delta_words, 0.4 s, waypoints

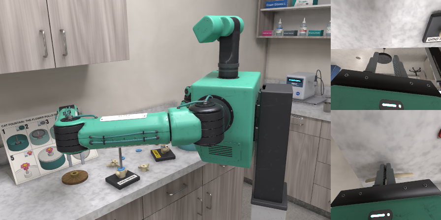R 123 637 2002, -24 95 20, -65 0 -76, 4. L -377 524 1048, 20 89 -41, 90 0 43, 38. Base. Camera 679, -1 28 96, 100 3 0

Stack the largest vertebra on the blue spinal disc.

R left 44 up 83 near 95 ccw 25 close 4 L right 0 B500500500
